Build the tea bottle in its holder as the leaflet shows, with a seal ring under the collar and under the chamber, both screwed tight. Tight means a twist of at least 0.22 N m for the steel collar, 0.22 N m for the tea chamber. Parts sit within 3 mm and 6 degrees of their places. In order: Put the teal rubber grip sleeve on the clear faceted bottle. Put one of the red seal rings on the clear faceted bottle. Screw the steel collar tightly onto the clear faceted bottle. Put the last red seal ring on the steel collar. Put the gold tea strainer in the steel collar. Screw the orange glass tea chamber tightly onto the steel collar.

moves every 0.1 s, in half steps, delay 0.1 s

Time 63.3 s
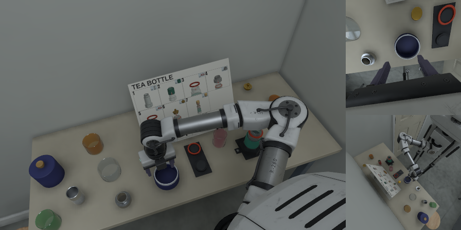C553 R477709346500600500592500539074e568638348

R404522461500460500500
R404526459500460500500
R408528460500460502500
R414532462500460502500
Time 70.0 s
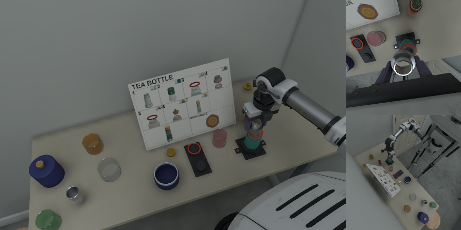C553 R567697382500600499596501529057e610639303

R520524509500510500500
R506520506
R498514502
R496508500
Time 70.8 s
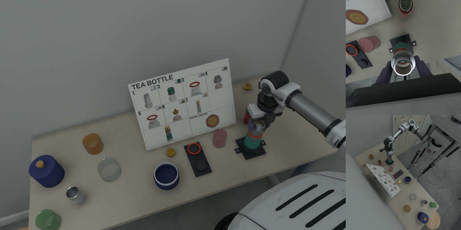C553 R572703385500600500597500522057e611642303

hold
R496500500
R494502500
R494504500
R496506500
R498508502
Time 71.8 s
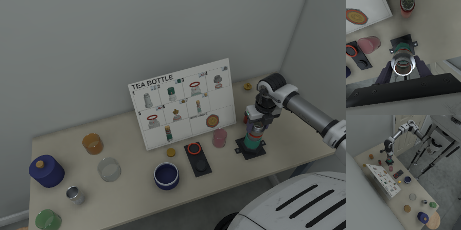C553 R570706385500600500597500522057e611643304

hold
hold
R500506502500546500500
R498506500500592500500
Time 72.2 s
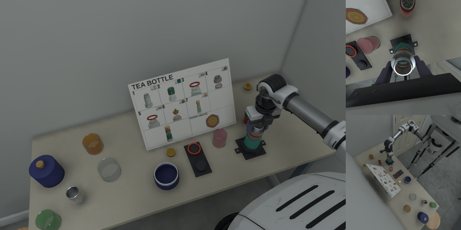C553 R570706385500600500597500522057e611643304

R498506500500614500500
R498506500500614500500
R498506502500616500500
R498506502500616500500
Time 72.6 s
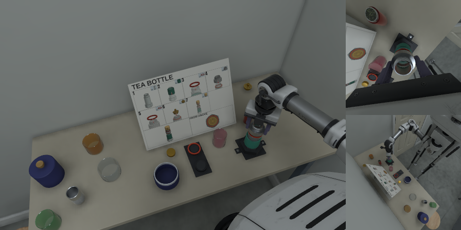C553 R570706385500600500583500444057e610641304

R498506502500616500500
R500506502500614500500
R500506500500614500500
R500506500500616500500
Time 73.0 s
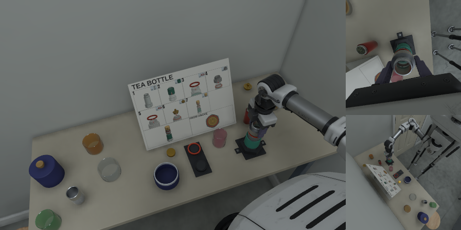C553 R570706385500600500516500401057e609637304

R500506500500616500500
R500506500500616500500
R500508500500616500500
R500508500500616500500
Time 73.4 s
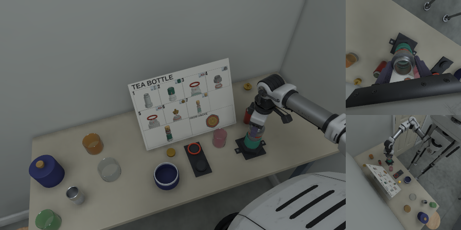C553 R570706385500600500439501421057e608633305

R500508500500614500500
R500506500500614500500
R502506500500616500500
R502506500500616500500e500502500
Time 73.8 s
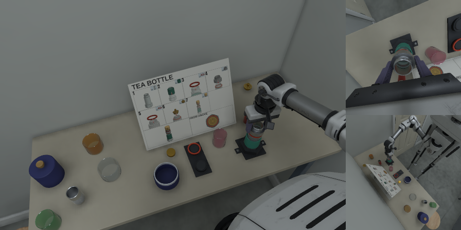C553 R570706386500600500402501480057e607629305

R500506500500616500500
R500506498500614500500
R500506498500614500500e500502498
R500506498500616500500e506516498
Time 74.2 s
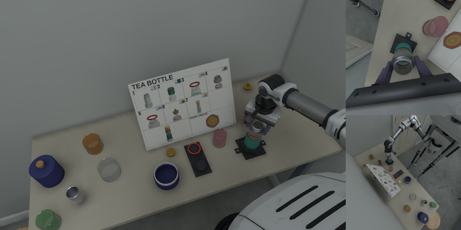C553 R571706385500600500425500566057e606627305

R500506500500616500500
R498506500500616500500e502502500
R498506500500614500500e504510498
R500506500502614500500
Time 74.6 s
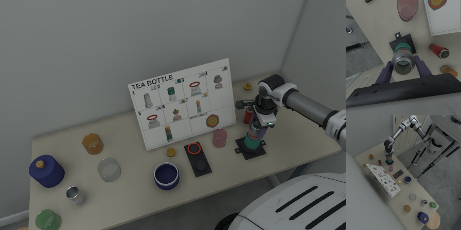C553 R571707385500600500498500600057e606628305

R500506500502616500500
R500506500500608500515
R500506500500570500512
hold
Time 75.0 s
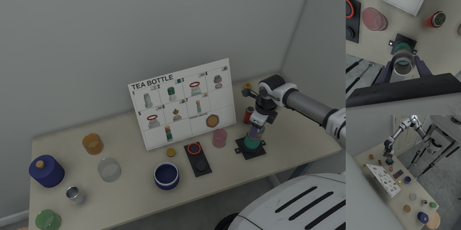C553 R571707385500600500562500578057e605625305

R500506500502506500500
hold
R500500500
hold
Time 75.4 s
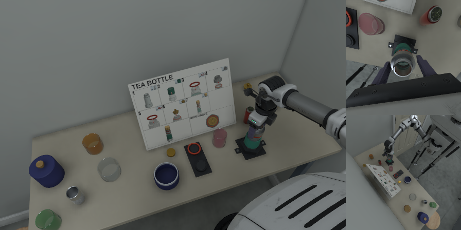C553 R571707385500600500571500570069e605624305

hold
R498500500500454500500
R498500500500408500500e512528499
R498500500498386500500
R502498500500384500500
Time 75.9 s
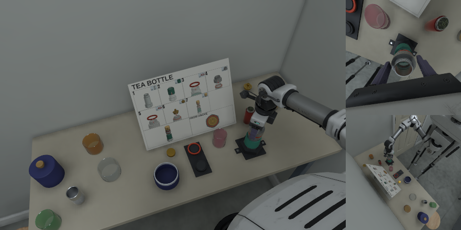C553 R570707385500600500555500583069e606627304

R500498500500384500500
R500500500500384500500
R500500500500384498500
R500500500500384500500
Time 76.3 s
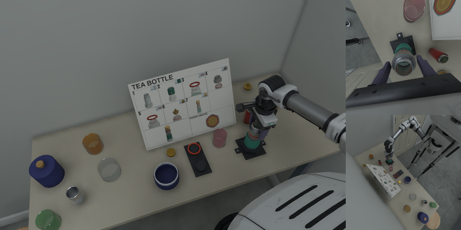C553 R570707385500600500466500594069e608632304

R500500498500384500500
R500500500500384500500
R498500500500384500500
R498500502500384500500
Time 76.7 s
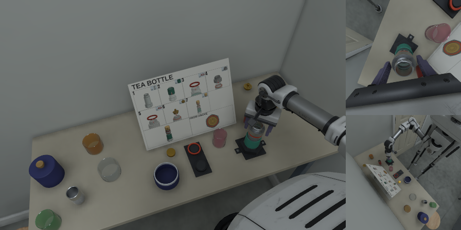C553 R570707385500600500407500537069e609636304

R498500502500384500500
R500500500500384500500e506524498
R500500500500384500500
R500500500500384500500
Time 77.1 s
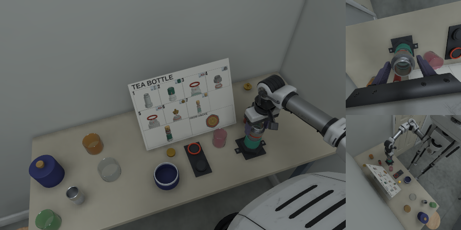C553 R570707385500600500406500466069e610640304

R500498502500384500500
R500498502500384500500
R500500500500384500500
R500500500500384500500
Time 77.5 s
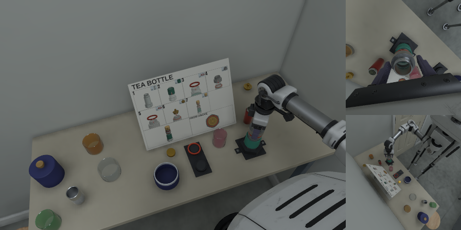C553 R570707385500600500472500404069e610643304

R500500500500386500500
R500500500500392500500
R500502500500430500500
hold
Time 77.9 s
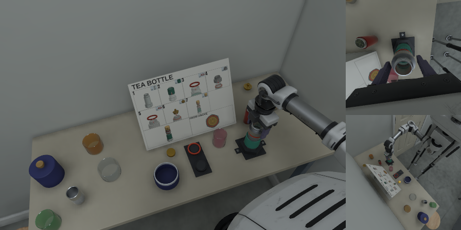C553 R570707385500600501550501414069e611645304

R500500500
R500500500500500500478
hold
hold
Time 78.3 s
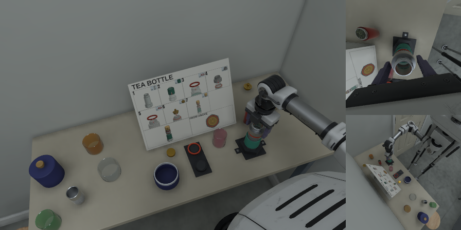C553 R570707385500600501560501420069e611645304

hold
R500500500500508500500
R500500500498546500500
R498500500498588500500
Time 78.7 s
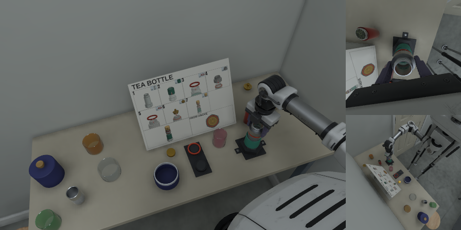C553 R570707385500600501559501419057e611645304

R498502500500612500500e498494502
R500502500500616500500
R500502500500616500500
R500502500500616500500
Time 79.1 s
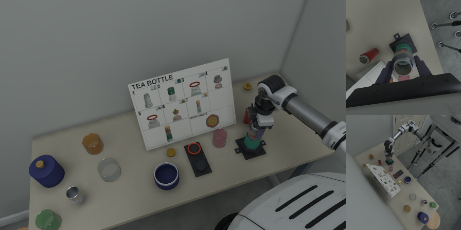C553 R570707385500600500492501400057e611644304

R500502500500616500500
R500502500500616502500
R500502500500616502500
R500502500500616502500
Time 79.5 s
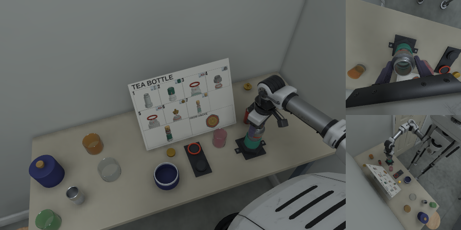C553 R570707385500600501421501439057e610641304

R498502502500616502500
R498502502500616502500e496490504
R498502502500616502500
R498502500500616502500
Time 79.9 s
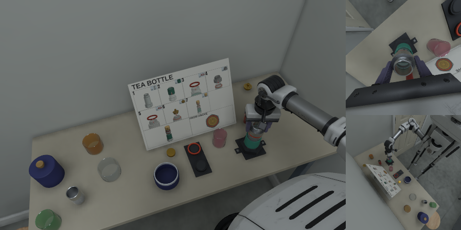C553 R570707385501600500400501508057e609637304

R498502500500616502500
R498502500500616502500
R498502502500616502500
R498502502502616502500e496486500
